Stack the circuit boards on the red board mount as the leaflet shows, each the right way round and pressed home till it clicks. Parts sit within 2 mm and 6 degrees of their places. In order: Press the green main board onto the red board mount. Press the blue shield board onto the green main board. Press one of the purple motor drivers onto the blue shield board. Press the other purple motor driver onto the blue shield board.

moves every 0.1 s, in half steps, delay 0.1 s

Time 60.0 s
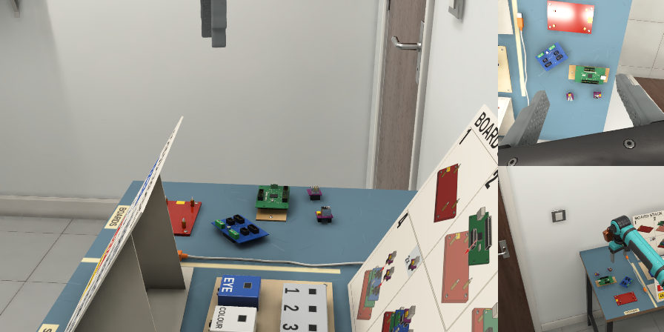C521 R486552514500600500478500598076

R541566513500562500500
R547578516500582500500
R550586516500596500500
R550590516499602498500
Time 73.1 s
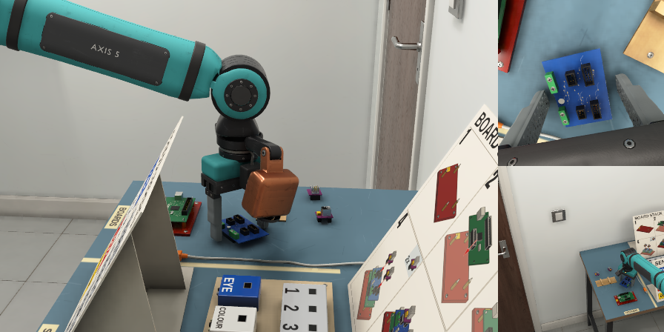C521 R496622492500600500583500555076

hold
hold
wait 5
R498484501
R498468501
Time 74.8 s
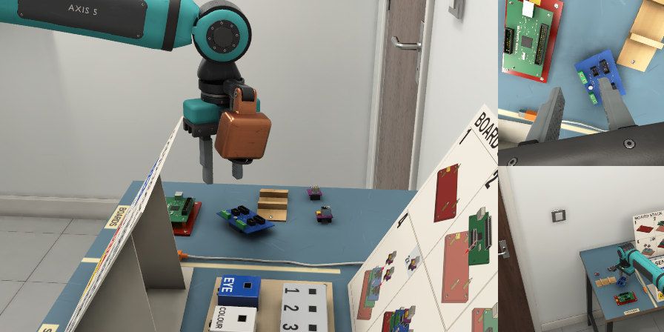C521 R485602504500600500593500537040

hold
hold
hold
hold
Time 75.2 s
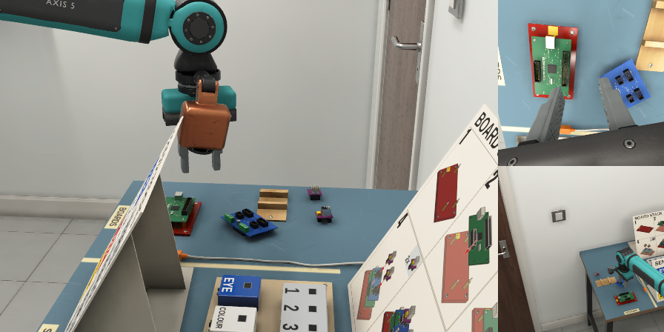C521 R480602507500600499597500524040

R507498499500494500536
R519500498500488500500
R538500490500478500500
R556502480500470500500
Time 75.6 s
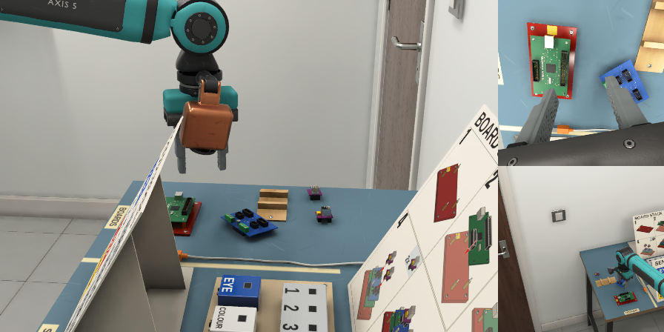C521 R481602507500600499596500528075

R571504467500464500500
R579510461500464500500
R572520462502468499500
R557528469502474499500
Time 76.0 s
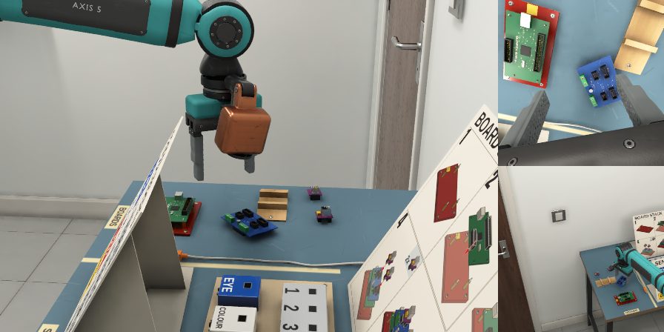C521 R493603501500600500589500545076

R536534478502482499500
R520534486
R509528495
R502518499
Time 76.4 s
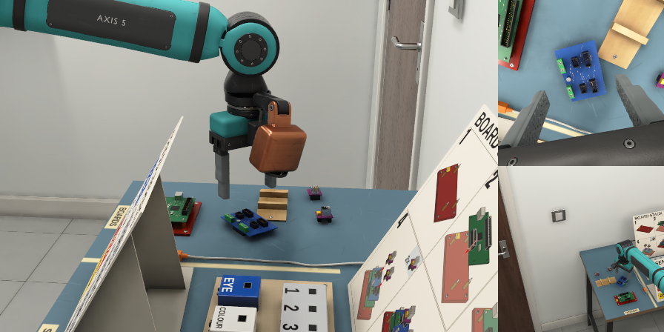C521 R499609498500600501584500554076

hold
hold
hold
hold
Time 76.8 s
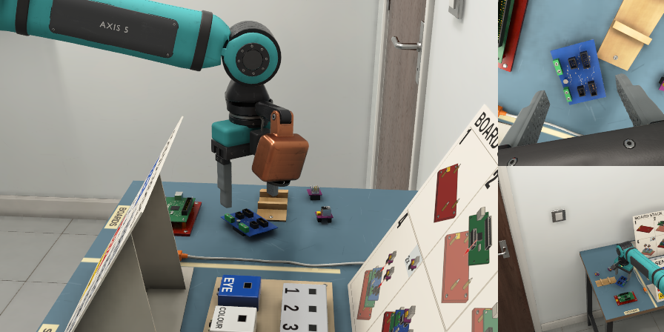C521 R500610498500600500584500554076

R497510500500498500500
R497520500
R497536500500496500500
R497542500
R497542500500496500500
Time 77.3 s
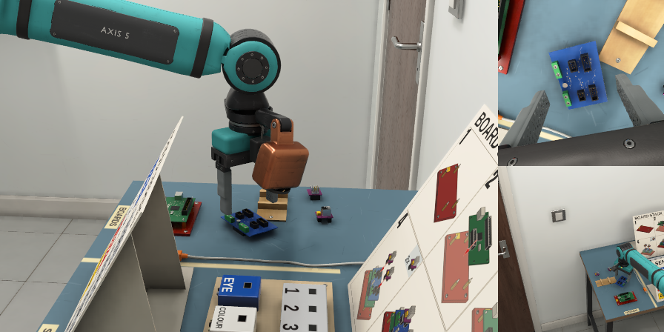C521 R500615498500600500583500556076

R497536500
R498526501
R498516501
hold
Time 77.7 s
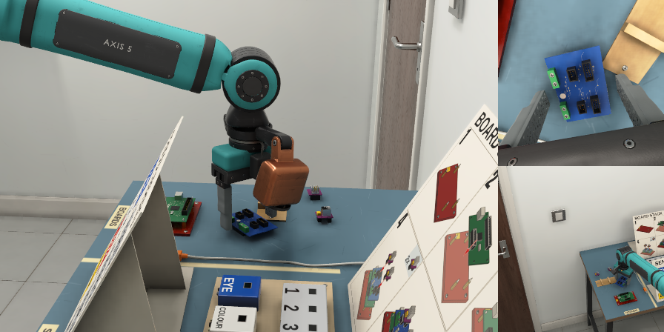C521 R500621498500600501582500557076

hold
hold
R497498500500500500464
hold
hold
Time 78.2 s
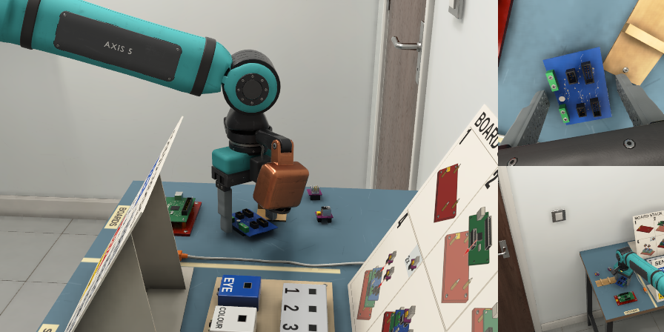C521 R500621498500600501582500557066

hold
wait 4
R498484501
R498470501
R495440504499502498500
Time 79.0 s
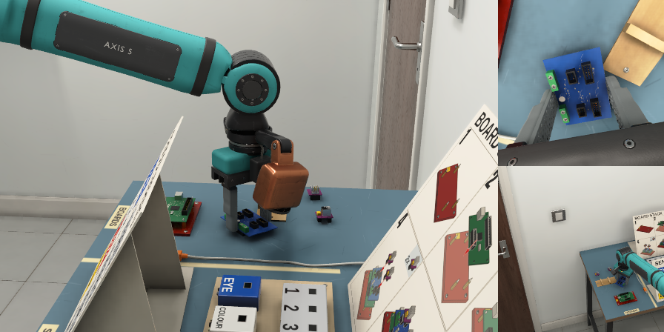C521 R499621498500600501582500557055

R488420507499506498500
R471406521500516500500
R448410535500526500500
R420428548500542500500
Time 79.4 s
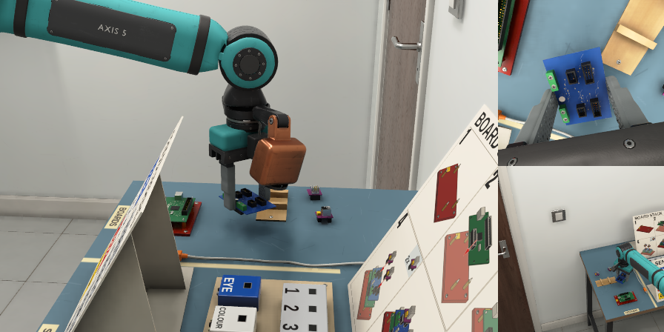C521 R497609499500600500585500552055

R399452550500556500500
R384476538500570500500
R382498520501574502500
R396522503501568502500
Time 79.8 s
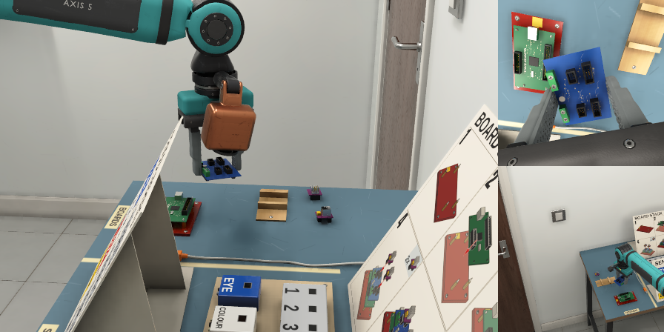C521 R482601507501600500597499523055

R418542492501554502500
R450554492501534502500
R472554494
R487542497500506500500
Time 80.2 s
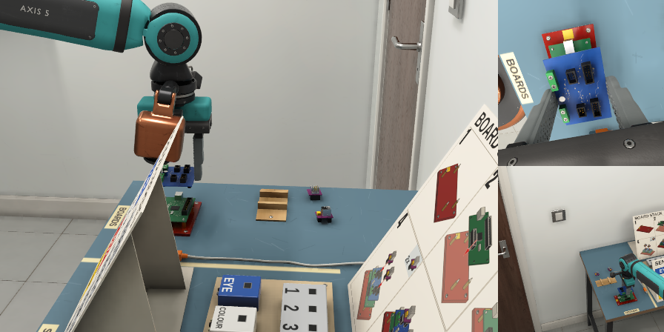C521 R469608506500600500600500494055

R496526498
R497512500
hold
hold
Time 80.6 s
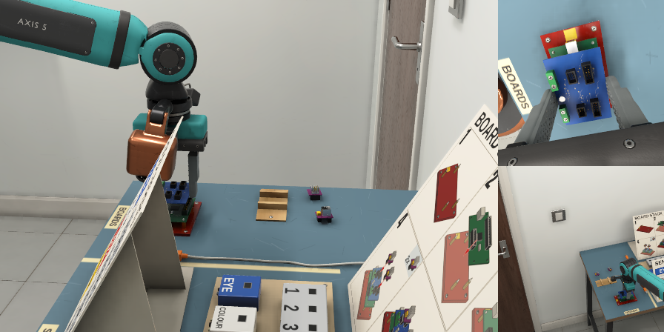C521 R468613506500600500600500492055

hold
R499498498
R499500498
R499502498
R499506498
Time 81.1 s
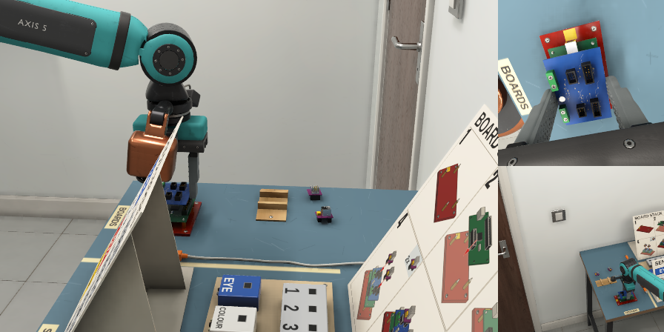C521 R468613506500600500600500493055

R499510498
R497512500
R497512500
R497512500
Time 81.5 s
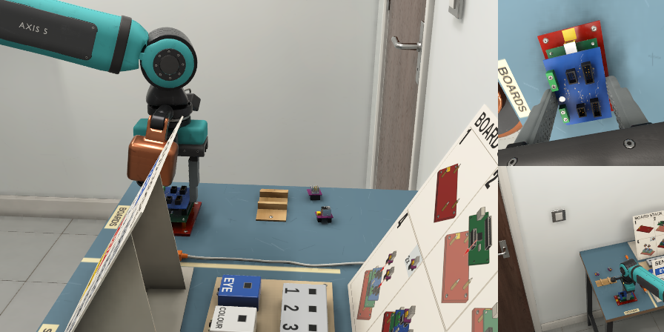C521 R468615506500600500600500493055

R497514500
R498514501
R498514501
R498516501
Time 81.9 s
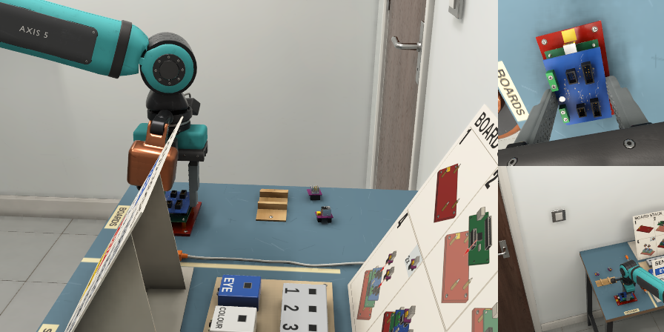C521 R468616506501600500600499493055

R497522500
R497524500
R498498501
hold
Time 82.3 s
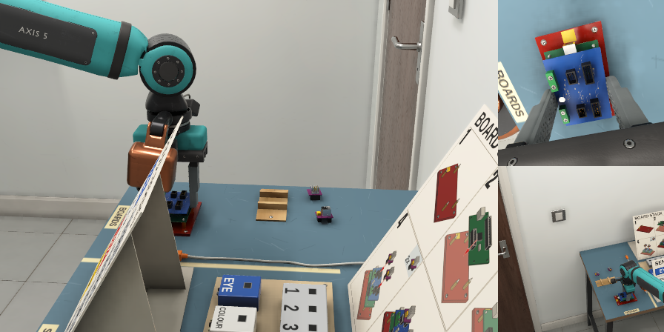C521 R468617506501600500600499493055

hold
R497496500
hold
hold
R497492500
R497490500
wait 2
R497492500
R497496500500500503513
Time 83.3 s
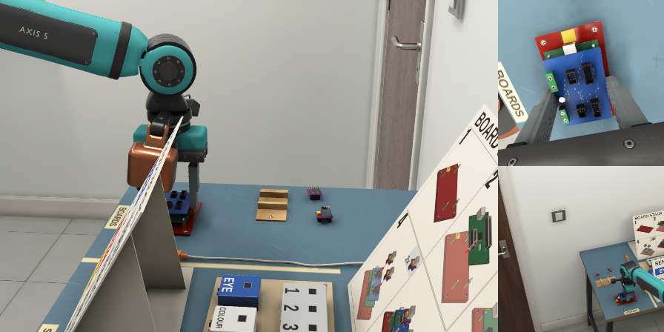C521 R468617506501600500600499493055

hold
hold
hold
R500496500
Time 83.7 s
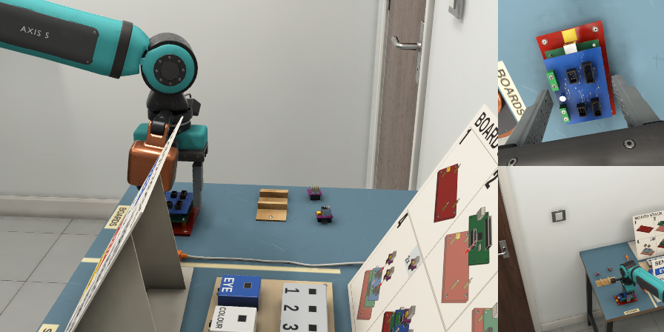C521 R468617506500600500600500493068

R500484500
R501470502
R512450505
R529436513500498500464
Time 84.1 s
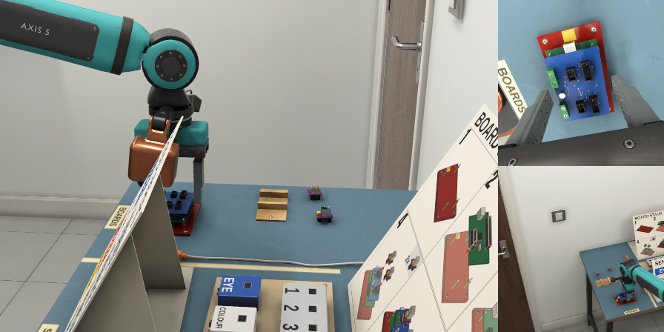C521 R469613506500600500600500493068

R556428521500496500500
R577432530500492500500
R597444537500490500500
R611460544500490500500
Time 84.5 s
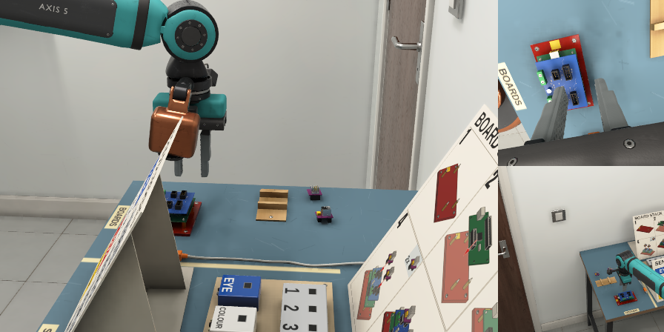C521 R480602510500600500600500496032

R619476547500490500500
R623486549502488499500
R625496548502488499500
R623502546500488497500
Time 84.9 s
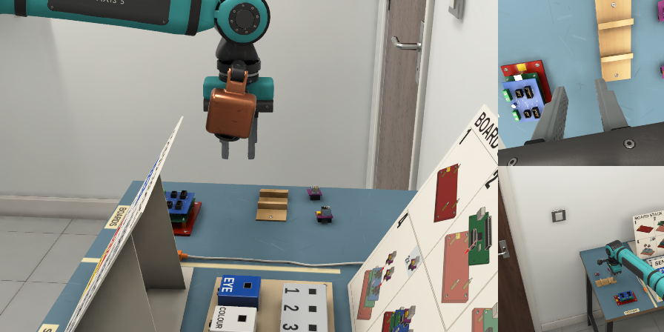C521 R500599518499600500600501502032

R622512547500488497500
R615520545499490498500
R603530540500492500500
R585540534500494500500
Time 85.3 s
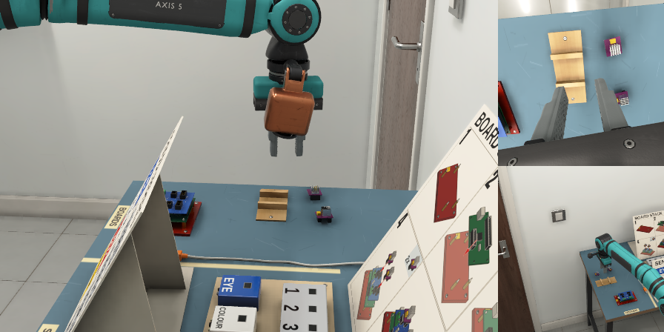C521 R519602525500600499600500508032

R562542524502496499500
R540540517
R519530508
R508520504
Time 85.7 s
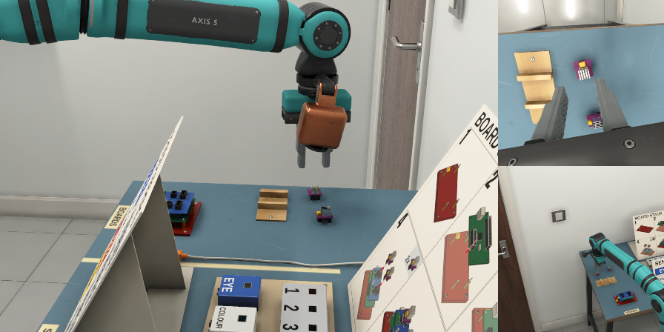C521 R528609528500600500599500510032

R503510500
hold
hold
hold
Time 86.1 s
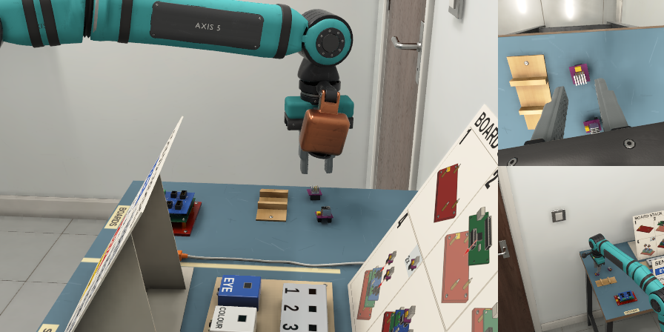C521 R529610528500600500599500510032

R497508500
R497518500
R497530500
R497534500500502500500
R497534500
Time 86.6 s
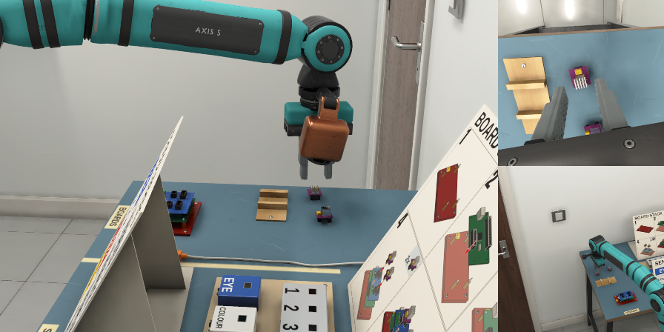C521 R528614528500600500600500510032

R497530500
R497520500
R498512501
hold
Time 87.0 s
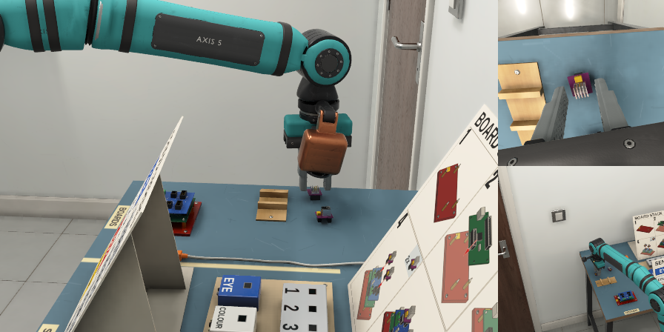C521 R528619528500600500600500509032

hold
hold
R499498498500500500475
hold
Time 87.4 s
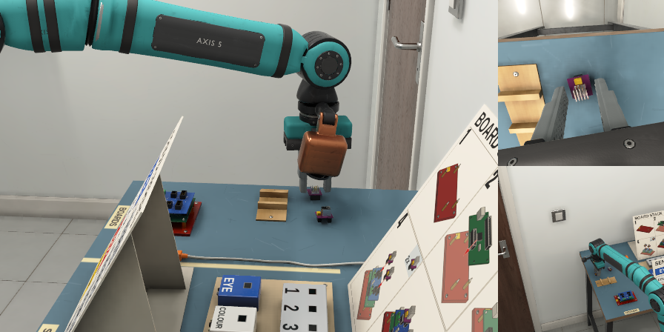C521 R528619528500600500600500509022

hold
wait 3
R497486500
R496472498
R489446496500494500500
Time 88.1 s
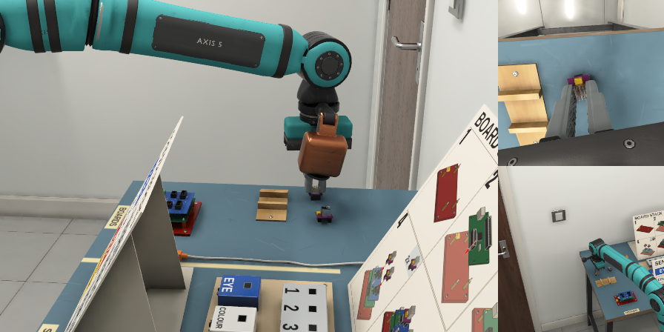C521 R528619528500600500600500509013

R477426491500486500500
R455414480500470500500
R433416469500452500500
R410430457500432500500
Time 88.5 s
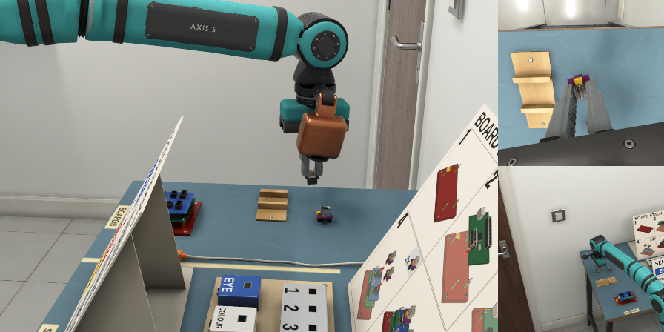C521 R524608527500600500598500519013

R394448450500418500500
R382466444500408500500
R376478441500406500500
R374490438500404500500
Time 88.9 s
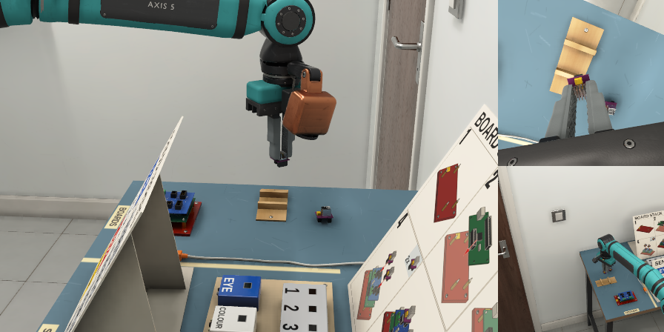C521 R507600519500600500580500560013

R374496438500404500500
R375504439500408500500
R378510443500414500500
R390520448500430500500
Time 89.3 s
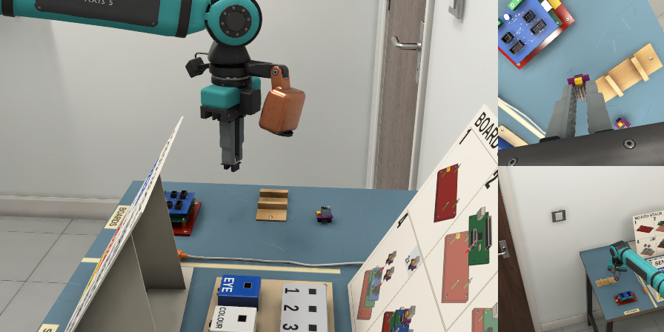C521 R487600509500600500538500593013

R404528455498446501500
R428534466498468501500
R450534477
R470528486500494500500
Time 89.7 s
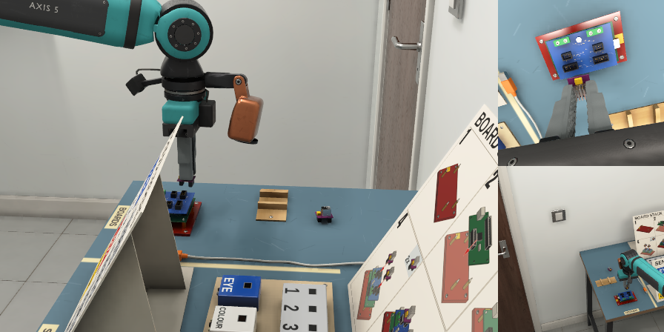C521 R472604502500600500509500600013

R484520493
hold
hold
hold
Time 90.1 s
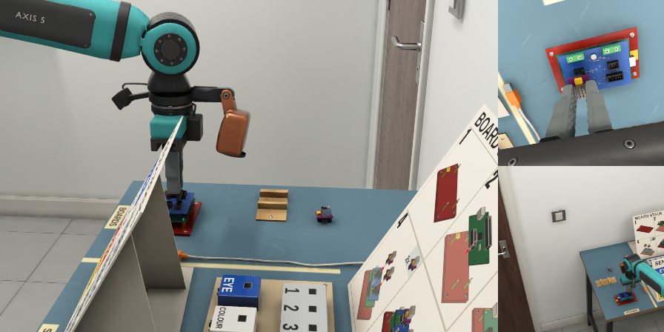C521 R470608501500600500508500600013

hold
R497498500
R498500501
R498504501
R498508501
R497512500
R497514500
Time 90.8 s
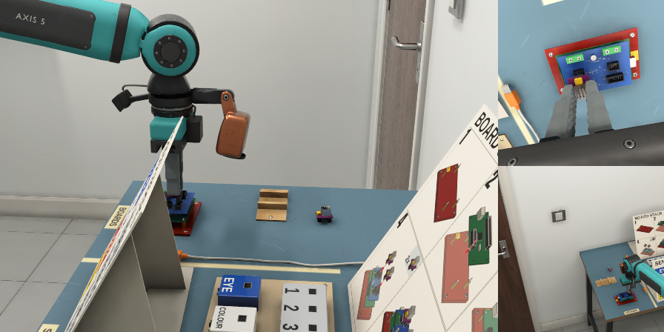C521 R470609501500600500508500600013

R497514500
R499514498
R499512498
R500512500
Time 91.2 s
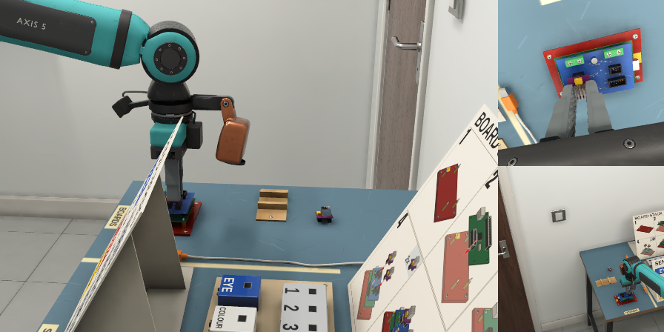C521 R470611501500600500508500600013

R500518500
R500522500
R500526500
R500498500
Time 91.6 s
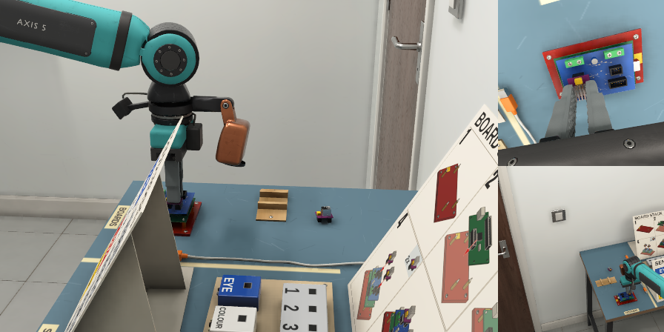C521 R470612501500600500508500600013

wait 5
R499494498
R499492498
hold
hold
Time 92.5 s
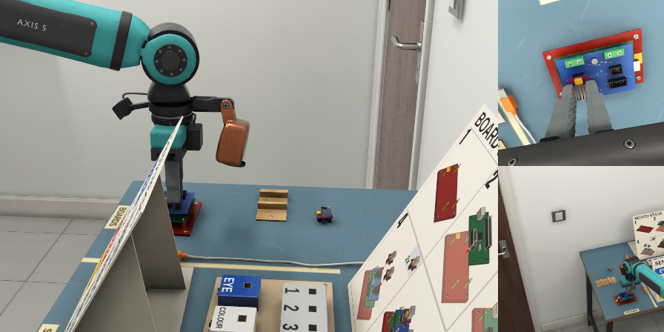C521 R470612501500600500508500600013

R499494498
R499498498500500500511
hold
hold
R498498501
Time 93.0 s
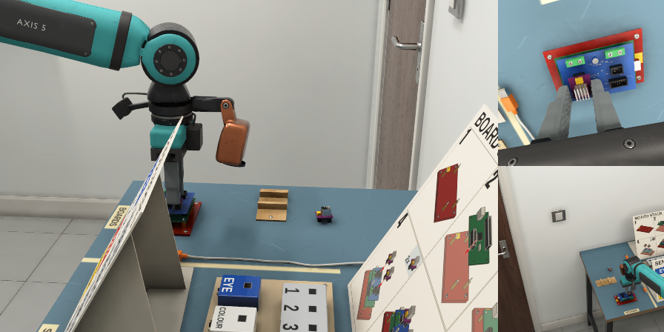C521 R470612501500600500508500600024

R498496501
R501484502
R508470501
R530454501500498500500
R553446505500496500500
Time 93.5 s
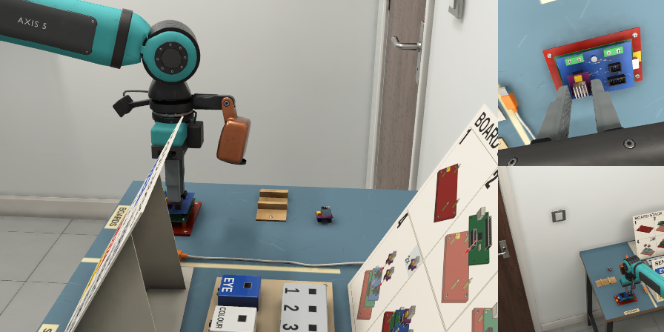C521 R471609501500600500508500600024

R584448508500494500500
R607454510500492500508
R624466509500490500500
R633478510500488500500
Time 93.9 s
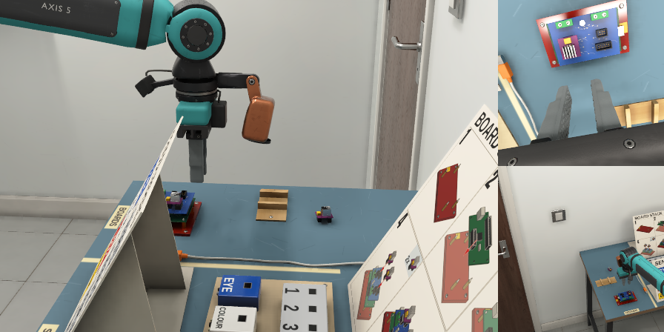C521 R484601502500600500504500600032

R637490512500486500500
R637500512500486500500
R637508512502486499500
R631518511500488497500
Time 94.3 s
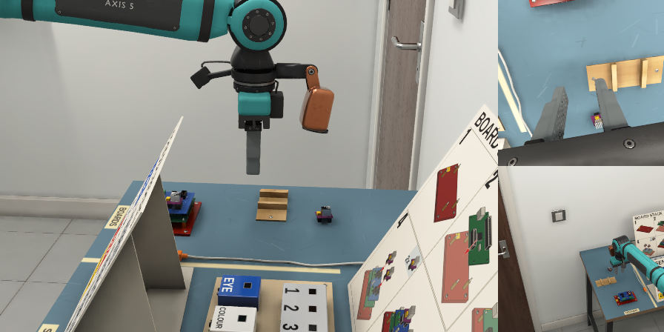C521 R507600504499600500497500600032

R617528510500490497500
R599538507499492498500
R572542506500494500500
R549542503
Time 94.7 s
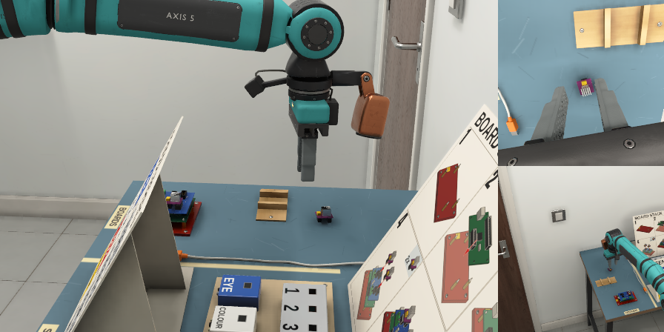C521 R526605505500600500491500600032

R525532502
R511522501
hold
hold
